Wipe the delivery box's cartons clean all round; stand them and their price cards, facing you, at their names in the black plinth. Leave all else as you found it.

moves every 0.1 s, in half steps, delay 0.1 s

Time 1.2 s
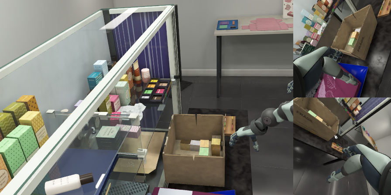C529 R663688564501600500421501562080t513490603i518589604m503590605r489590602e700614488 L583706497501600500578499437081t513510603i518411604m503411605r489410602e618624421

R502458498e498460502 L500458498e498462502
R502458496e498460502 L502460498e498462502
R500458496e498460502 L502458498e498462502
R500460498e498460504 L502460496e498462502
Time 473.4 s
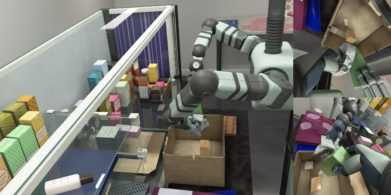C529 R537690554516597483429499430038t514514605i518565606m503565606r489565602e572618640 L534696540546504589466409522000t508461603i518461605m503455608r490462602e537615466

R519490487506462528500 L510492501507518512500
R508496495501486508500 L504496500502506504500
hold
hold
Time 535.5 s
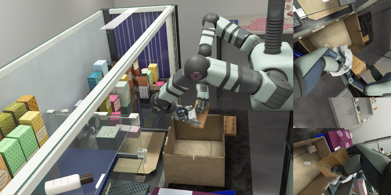C529 R546692553471596501513505401038t515512605i517563606m503562605r490561602e572610635 L534686550594523525529408473000t507460602i518461604m503454609r490462603e540602495

L508490503503510512500
hold
hold
hold
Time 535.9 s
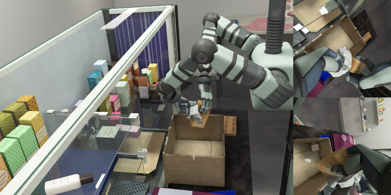C529 R547692553468595501521508403038t515512605i517563606m503562605r490561602e572610635 L535684551593532517536412468000t507460602i518461604m503454609r490462603e542600497

hold
L508496499
R506498500 L508496499
R504498498
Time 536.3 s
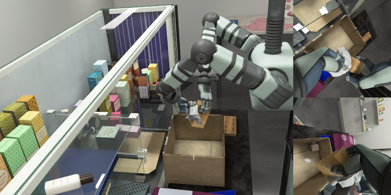C529 R547692553468595501521508403038t515512605i517563606m503562605r490561602e572609635 L536684550593531517535412468000t507460602i518461604m503454609r490462603e543600497

hold
hold
hold
hold
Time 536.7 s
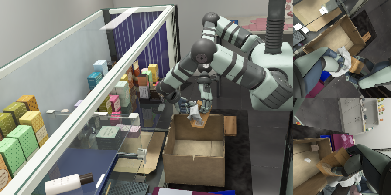C529 R547692553468595501521508402038t515512605i517563606m503562605r490561602e572609635 L536684550593531517535412468000t507460602i518461604m503453609r490462603e542600497

hold
hold
hold
hold
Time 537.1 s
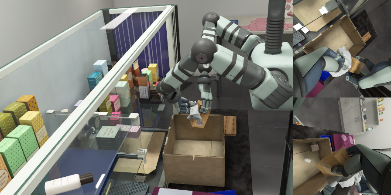C529 R547692553468595501521508403038t515512605i517563606m503562605r490561602e572609635 L536684550593531517535412468000t507460602i518461604m503453609r490462603e543600497

Rt500535490m500492498 L504500500
L508502499
L512502501
L512502501
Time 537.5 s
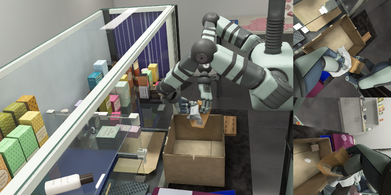C529 R547692553468595501521508402038t514512605i517563606m503562605r490561602e572609635 L537685551593531517535412468000t507460602i518461604m503453609r490462603e543599497

L512502499
L512504499
Rt502535489i500479494m500489497r500495499 L512504501
R502498498 L502498498
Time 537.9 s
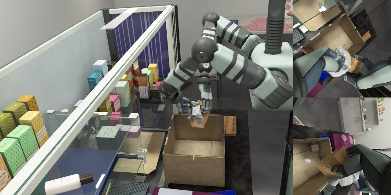C529 R548692553468595501521508403038t514512605i517563606m503562605r490561602e572609635 L538685551593532517536412468000t507460602i518461604m503454609r490462603e543599497

hold
hold
L502500500
hold
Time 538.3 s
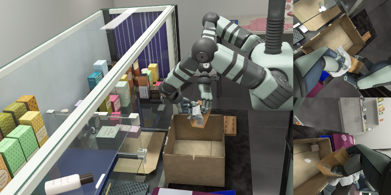C529 R547692553468595501521508403038t515512605i518563606m503562605r489561602e572609634 L538685551593531517535412468000t507460602i518461604m503454609r490462603e543599497

hold
hold
hold
hold
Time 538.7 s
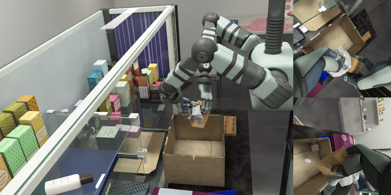C529 R547692553468595501521508403038t515512605i518563606m503562605r489561602e572609634 L538685551593531517535412468000t507460602i518461604m503453609r490462603e543599497

hold
R502498500
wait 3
L496518498
L490538501498498500500
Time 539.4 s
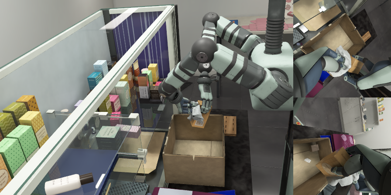C529 R547692553468595501521508403038t515512605i518563606m503562605r489561602e572609635 L538687551593531517535412468000t507460602i518461604m503453609r490462603e542600498

L486546501
L486544499
L488544499
L488544499
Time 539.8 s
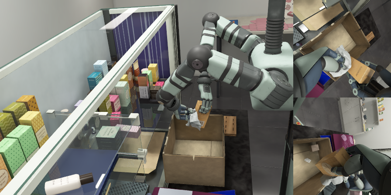C529 R547692553468595501521508402038t515512605i518563606m503562605r489561602e572609635 L534697551593531518535412469000t507460602i518461604m503453609r490462603e538608500

L488544501
L490538501
L500506500
L512470501
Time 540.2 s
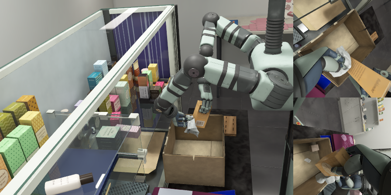C529 R547692553468595501521508402038t515512605i518563606m503562605r489561602e572609635 L532704552593531518535412470000t507460602i518461604m503453609r490462603e536614501

L520454503
L522452502
L520454501
L518454501
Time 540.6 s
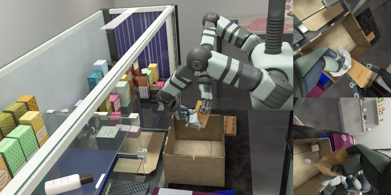C529 R548692553468595501521508403038t515512605i518563606m503562605r489561602e572609635 L536694552593532518536412470000t507460602i518461604m503453609r490462603e539606500

L518454503
L518462503
L508494501
L494526500
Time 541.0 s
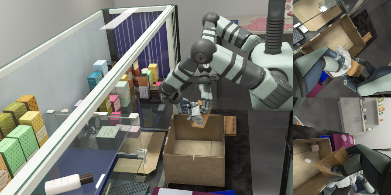C529 R548692553468595501521508403038t516512605i518563606m503562605r489561602e572609635 L538687553593532518536412470000t507460602i518461604m503454609r490462603e542601498

L486544499
L484548499
L486546501
L486544501
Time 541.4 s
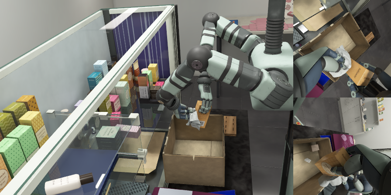C529 R547692553468595501521508402038t515512605i518563606m503562605r489561602e572609635 L534697553593531518535412470000t507460602i518461604m503453609r490462603e538609501

L486544499
L490536499
L500504500
L512472501
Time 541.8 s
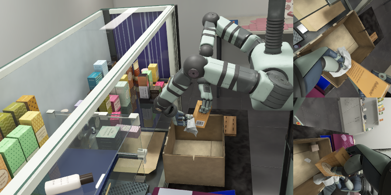C529 R547692553468595501521508402038t515512605i518563606m503562605r489561602e572609635 L531703553593531518535412470000t507460602i518461604m503453609r490462603e535615502

L520456503
L520452503
L520452503
L518454501
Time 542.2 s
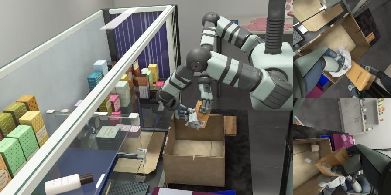C529 R548692553468595501521508403038t516512605i518563606m503562605r489561602e572609635 L535693554593532518536412470000t507460602i518461604m503453609r490462603e539606500

L518456501
L516458501
L498466498
L475478494
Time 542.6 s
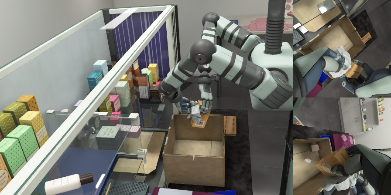C529 R547692553468595501521508402038t516512605i518563606m503562605r489560602e572609635 L537685554593532518536412470000t507460602i518461604m503453609r490462603e542600498

L463484491
L465486491
L481490493
hold
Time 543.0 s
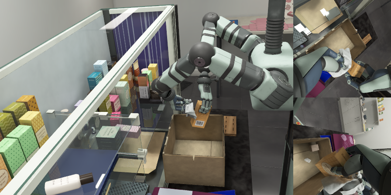C529 R547692553468595501521508402038t516512605i518563606m503562605r489560602e572609635 L530682553593532518536412470000t507460602i518461604m503453609r490462603e541602496

L504498500
hold
hold
hold
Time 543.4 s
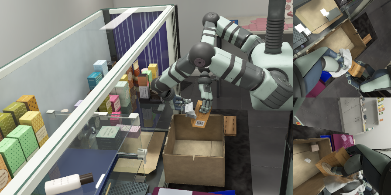C529 R547692553468595501521508402038t516512605i518563606m503562605r489560602e572609635 L530682553593532518536412470000t507460602i518461604m503453609r490462603e541603496

R500500498 L500500498
R500500498 L498500498
L500500498
hold
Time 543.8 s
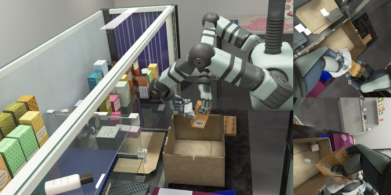C529 R547692553468595501521508402038t516512605i518563606m503562605r489560602e572610634 L529682553593532518536412470000t507460602i518461604m503453609r490462603e540603496

hold
hold
hold
hold
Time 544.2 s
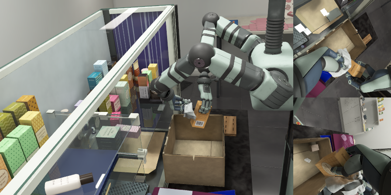C529 R547692553468595501521508402038t516512605i518563606m503562605r489560602e572610634 L529682553593532518536412470000t507460602i518461604m503453609r490462603e540603496

hold
hold
hold
hold
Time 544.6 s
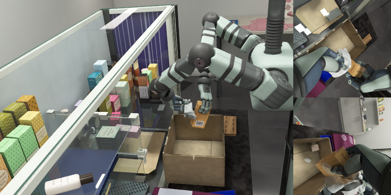C529 R547692553468595501521508402038t516512605i518563606m503562605r489560602e572610634 L529682553593532518536412470000t507460602i518461604m503453609r490462603e540603496

hold
hold
R503496510 L501502488
R504492526500502500500 L498506472
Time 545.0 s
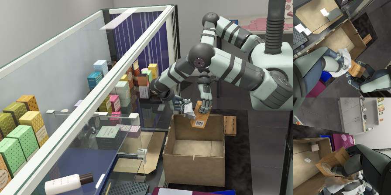C529 R547692554468595501521508402038t516512605i518563606m503562605r489560602e572609635 L529682552593532518536412470000t507460602i518461604m503453609r490462603e540603496

R501488544502510498500 L493512452500498500500
R494484561504522496500 L489516437498492498500
R481480574506536494500 L484516425492480495500
R470480584505548492500 L478514421485468489500
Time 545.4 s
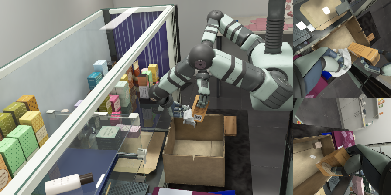C529 R545689567472596508505510401038t516512605i518563606m503562605r489560602e582608643 L526686539592530524536410475000t507460602i518461604m503453609r490462603e540603489

R462478587505562490500 L475512426479450484500
R458476587505570490500e538496521 L475508434472436480500
R458472587501572492500 L477506435470428474500
R462466589497574492500 L483506435468424470500e512498445
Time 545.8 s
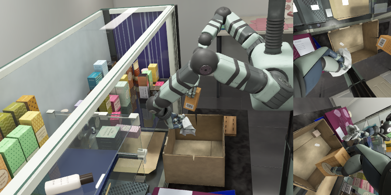C529 R536684588487597521456513411038t515512605i518563606m503562605r489560602e592607650 L519688525577525559525403508000t507460602i518461604m503454609r490462603e541603475

R469462591496576494500 L491508434468426468500
R473458592492576499500 L499510434467428466500
R477456594488578501500 L507510431469428462500
R481454594486578503500 L511510433471432462500
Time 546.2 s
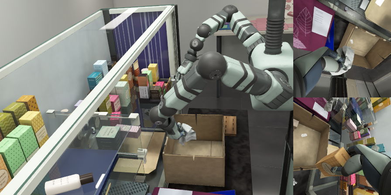C529 R530675609501599517414510450038t515512605i518563606m503562605r489560602e602607654 L517690512542527587485408536000t507460602i518462604m503454609r490462603e546601462

R482454590484574505500 L514510443475442466500
R482456586482570505500e523510512 L515510457482456473500
R469464576484558505500 L512506473487472483500
R452474562488542505500 L507502485493484490500
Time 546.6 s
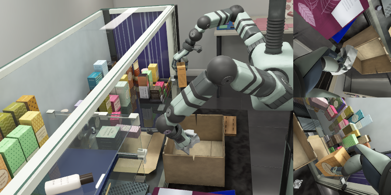C529 R525666627503600502400503499038t515512605i518563606m503562605r489560602e608609656 L518693502516535592454420538000t507460602i518462604m503453609r490462603e550601454

R431484545494526504500
R414492532498512502500
R408498525500504504500
R409498521500500506500 L502500498500500500500
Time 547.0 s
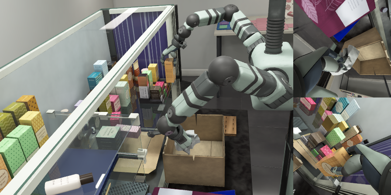C529 R507665636501600498401501512038t515512605i518563606m503562605r489560602e597606651 L518693501514535592451421538000t507460602i518462604m503453609r490462603e550601453

R419496520499498512500
R431496519497498518500
R449498518497498520500
R465500513497500520500
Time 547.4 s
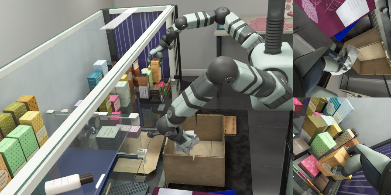C529 R490665640490599496401491511038t515512605i518563606m503562605r489560602e588608648 L518693501514536592451421538000t507460602i518462604m503453609r490462603e551601453

R478506508497500514500 L502498500
R488512503
R494516500
R500516498
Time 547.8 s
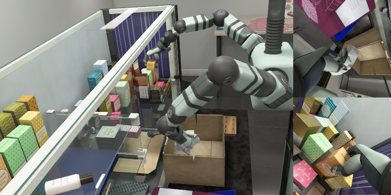C529 R486667641484599495402485512038t515512605i518563606m503562605r489560602e587611649 L518693501514536592451421538000t507460602i518462604m503453609r490462603e551601453

R504514500
R504508500
hold
hold
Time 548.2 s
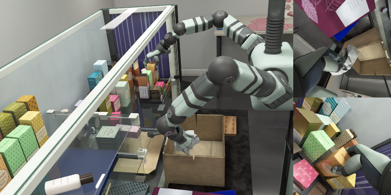C529 R486670641484599495402485512038t515512605i518563606m503562605r489560602e587612649 L518693501514536592451421538000t507460602i518462604m503453609r490462603e551601453

hold
hold
hold
hold
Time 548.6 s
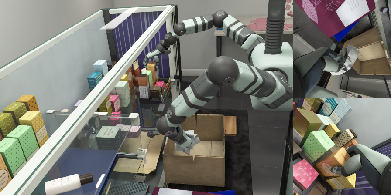C529 R486670641484599495402485512038t515512605i518563606m503562605r489560602e587612649 L518693501514536592451421538000t507460602i518462604m503453609r490462603e551601453

R504496500
hold
hold
hold
hold
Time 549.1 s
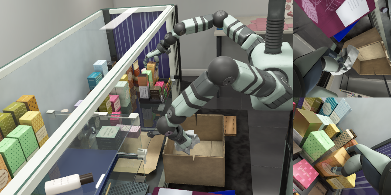C529 R486669641484599495402485512038t515512605i518563606m503562605r489560602e587612649 L518693501514536592451421538000t507460602i518462604m503453609r490462603e551601453

hold
hold
hold
hold
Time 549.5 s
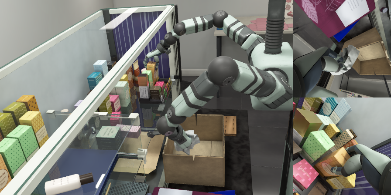C529 R486669641484599495402485512038t515512605i518563606m503562605r489560602e587612649 L518693501514536592451421538000t507460602i518462604m503453609r490462603e550601453

hold
hold
R504500498
R504502498
R504504500498500502500e496514504
